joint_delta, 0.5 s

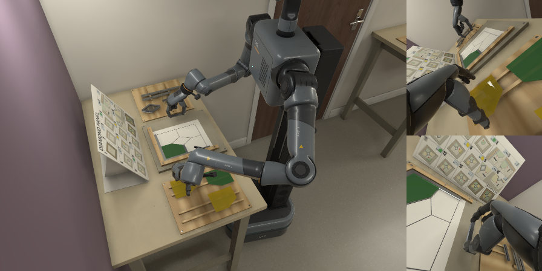R joints -4 23 -33 121 -7 -75 40, 476 -145 65, 1 0 -100, 100 -1 1, 31, tips 16 12 123, 26 75 125, 6 44 65, -13 42 58. L joints 11 62 -27 107 88 -56 -59, 495 259 49, 11 0 -99, -21 98 -2, 96, tips 17 9 123, 29 -103 124, 6 -104 124, -13 -40 66. Torso joints 799. Base. Camera 539 942 1061, -12 -67 -73, -98 18 0

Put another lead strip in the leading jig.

R635388413333459501539485t501507500i500493499m500500500r500499501 L500500500501500500501500t500500500i500500500m500500500r500500499 B500500500
